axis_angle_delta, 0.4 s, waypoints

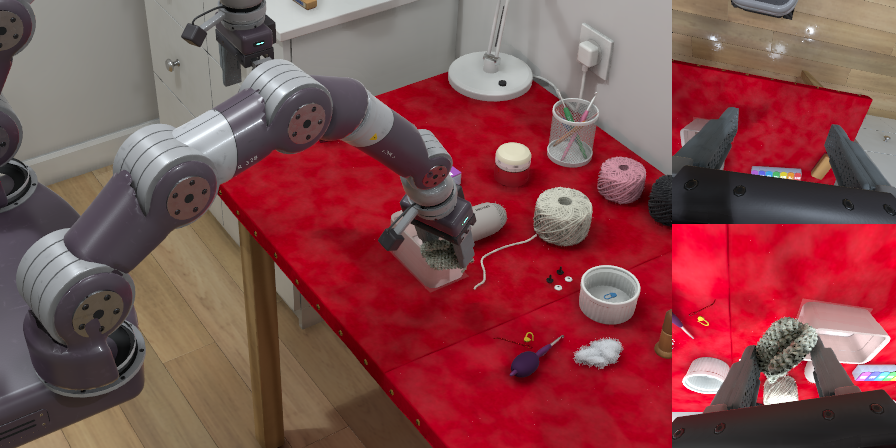R 637 -115 872, 34 12 -93, -36 93 -1, 53. L 464 183 1043, 0 0 -100, 0 100 0, 94. Camera -157 -1131 1958, 39 67 -63, 86 -51 -1

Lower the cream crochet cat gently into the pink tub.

right position: 0.6 6.4 1.2; rotation: 0.02 0.07 -1.00 12.7; gripper: 5.2
left position: 0.0 0.0 0.0; rotation: -0.30 -0.95 0.04 0.1
